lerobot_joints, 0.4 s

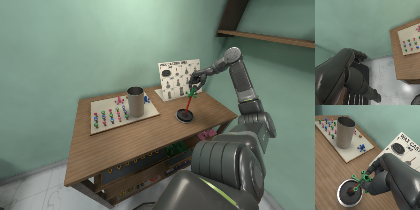R joints 141 113 -93 90 98 -99 -16, 269 -608 230, 1 22 -97, 100 5 2, 4, tips 17 33 124, 16 60 125, 7 45 62, -10 43 56, -22 42 51. L joints 139 20 -67 88 97 -116 71, 367 50 510, 0 1 -100, -100 0 0, 96, tips 15 12 123, 21 -106 124, 4 -106 125, -13 -107 122, -28 -104 102. Torso joints 251. Head -49 37. Camera 95 -68 531, 48 -60 -64, -75 -66 6
{"right_j1.pos": 140.6, "right_j2.pos": 112.7, "right_j3.pos": -92.6, "right_j4.pos": 89.8, "right_j5.pos": 98.3, "right_j6.pos": -98.6, "right_j7.pos": -16.2, "right_grip.pos": 5, "right_thumb_x.pos": 16.6, "right_thumb_y.pos": 33.2, "right_thumb_z.pos": 124.1, "right_index_x.pos": 15.6, "right_index_y.pos": 60.1, "right_index_z.pos": 125.0, "right_middle_x.pos": 6.6, "right_middle_y.pos": 45.2, "right_middle_z.pos": 62.4, "right_ring_x.pos": -10.0, "right_ring_y.pos": 43.2, "right_ring_z.pos": 56.1, "right_little_x.pos": -21.8, "right_little_y.pos": 41.7, "right_little_z.pos": 51.2, "left_j1.pos": 139.3, "left_j2.pos": 20.0, "left_j3.pos": -67.1, "left_j4.pos": 88.0, "left_j5.pos": 97.1, "left_j6.pos": -115.7, "left_j7.pos": 70.9, "left_grip.pos": 100, "left_thumb_x.pos": 15.3, "left_thumb_y.pos": 12.0, "left_thumb_z.pos": 123.1, "left_index_x.pos": 21.1, "left_index_y.pos": -105.7, "left_index_z.pos": 124.2, "left_middle_x.pos": 4.0, "left_middle_y.pos": -106.2, "left_middle_z.pos": 125.3, "left_ring_x.pos": -12.5, "left_ring_y.pos": -106.9, "left_ring_z.pos": 121.5, "left_little_x.pos": -28.1, "left_little_y.pos": -104.4, "left_little_z.pos": 102.2, "t1.pos": 251.5, "pan.pos": -48.9, "tilt.pos": 36.6}

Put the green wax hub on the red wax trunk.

{"right_j1.pos": 139.8, "right_j2.pos": 114.3, "right_j3.pos": -94.7, "right_j4.pos": 90.3, "right_j5.pos": 98.5, "right_j6.pos": -96.1, "right_j7.pos": -17.9, "right_grip.pos": 0, "right_thumb_x.pos": 16.9, "right_thumb_y.pos": 49.2, "right_thumb_z.pos": 119.1, "right_index_x.pos": 18.1, "right_index_y.pos": 44.3, "right_index_z.pos": 119.2, "right_middle_x.pos": 6.6, "right_middle_y.pos": 45.2, "right_middle_z.pos": 62.4, "right_ring_x.pos": -10.1, "right_ring_y.pos": 43.4, "right_ring_z.pos": 56.0, "right_little_x.pos": -21.1, "right_little_y.pos": 40.8, "right_little_z.pos": 51.8, "left_j1.pos": 139.3, "left_j2.pos": 20.0, "left_j3.pos": -67.1, "left_j4.pos": 88.0, "left_j5.pos": 97.1, "left_j6.pos": -115.7, "left_j7.pos": 70.9, "left_grip.pos": 100, "left_thumb_x.pos": 15.3, "left_thumb_y.pos": 12.0, "left_thumb_z.pos": 123.1, "left_index_x.pos": 21.1, "left_index_y.pos": -105.7, "left_index_z.pos": 124.2, "left_middle_x.pos": 4.0, "left_middle_y.pos": -106.2, "left_middle_z.pos": 125.3, "left_ring_x.pos": -12.5, "left_ring_y.pos": -106.9, "left_ring_z.pos": 121.5, "left_little_x.pos": -28.1, "left_little_y.pos": -104.4, "left_little_z.pos": 102.2, "t1.pos": 251.5, "pan.pos": -48.9, "tilt.pos": 36.6}
